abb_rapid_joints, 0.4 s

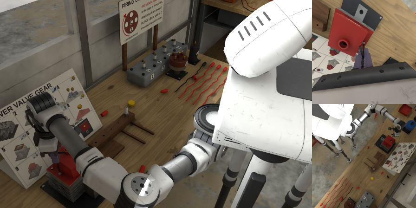R joints -72 103 78 98 76 100 126, 709 186 207, 0 0 -100, -44 90 0, 4. Torso joints 643. Base. Camera 256 667 957, 20 -74 -64, -95 -30 5
MoveAbsJ [-72.0,102.9,78.1,97.6,75.8,99.8,125.6], vmax, fine, tool0;
g_MoveTo 4.3;
Set_torso [643.2];
Set_base [0.0,0.0,0.0];

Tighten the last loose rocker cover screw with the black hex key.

MoveAbsJ [-72.9,108.2,81.8,97.0,70.8,95.4,73.4], vmax, fine, tool0;
g_MoveTo 0.0;
Set_base [-0.1,-0.1,0.0];
